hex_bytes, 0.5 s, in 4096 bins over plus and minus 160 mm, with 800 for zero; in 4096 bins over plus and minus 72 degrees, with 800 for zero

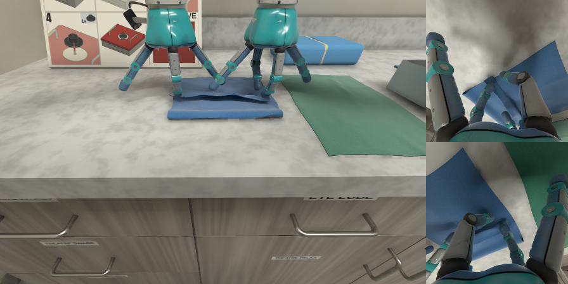R 94 141 341, 0 100 0, 23 0 -97, 17, tips 0 -15 123, 94 0 110, 0 15 123, -96 0 109. L -70 142 342, -1 100 0, -22 0 97, 16, tips 0 15 123, 94 0 110, 0 -15 123, -90 0 114. Base. Head 0 39. Camera 163, 0 63 78, 100 0 0

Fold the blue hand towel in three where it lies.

85665F7677FA7FE800DEA8008008008008008008008008008008008007AB99B767800800800DDA8008008008008008008008008007E08007E8800800800800800
